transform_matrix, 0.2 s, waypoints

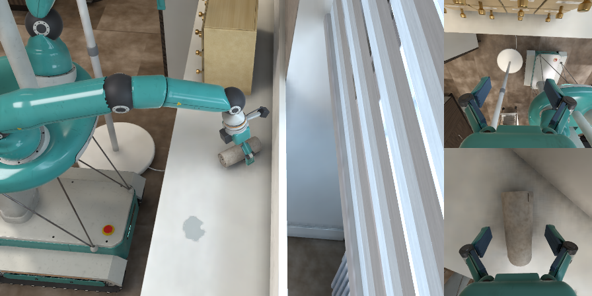R 682 -58 25, 14 10 -99, 60 -80 0, 96. L 401 365 250, 0 0 -100, 0 -100 0, 96. Camera 675 -966 1115, -3 64 -77, 100 8 2
right matrix: 0.787 0.602 0.137 0.682 0.593 -0.799 0.103 -0.058 0.171 0.001 -0.985 0.025; gripper: 0.096
left matrix: 1.000 0.000 -0.001 0.401 0.000 -1.000 0.000 0.365 -0.001 0.000 -1.000 0.250; gripper: 0.096

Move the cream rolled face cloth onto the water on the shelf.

right matrix: 0.789 0.600 0.134 0.682 0.590 -0.800 0.108 -0.058 0.173 -0.006 -0.985 0.027
left matrix: 1.000 0.000 -0.001 0.401 0.000 -1.000 0.000 0.364 -0.001 0.000 -1.000 0.250
